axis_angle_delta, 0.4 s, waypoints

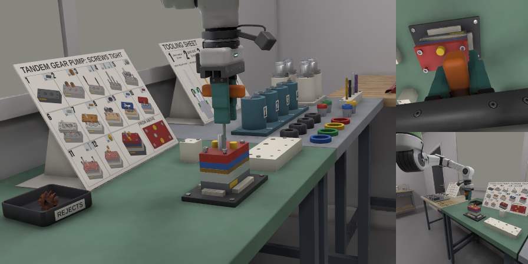R 649 -185 999, 0 0 -100, 34 94 0, 21. Base. Camera 612 724 1169, 10 -97 -21, -99 -8 -6

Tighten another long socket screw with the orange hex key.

position: 0.2 0.3 -0.1; rotation: 0.00 0.00 -1.00 51.8; gripper: 0.0
base: 0.0 0.0 0.0
